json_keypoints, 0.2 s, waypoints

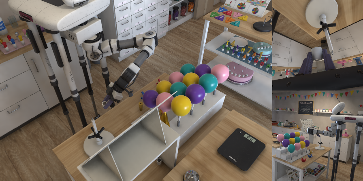R 530 -224 1049, -36 -57 -74, 86 -52 -1, 28. Base. Camera 1250 -767 2004, -47 54 -70, 78 63 -5
{"arm": {"points": [572.5, -155.5, 1137.9, 509.5, -211.4, 1049.2, 550.2, -236.0, 1048.6]}, "base": [0.0, 0.0, 0.000]}

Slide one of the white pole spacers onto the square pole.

{"arm": {"points": [578.2, -211.5, 1152.7, 520.6, -271.8, 1065.8, 537.4, -284.0, 1065.6]}, "base": [0.0, 0.1, 0.000]}
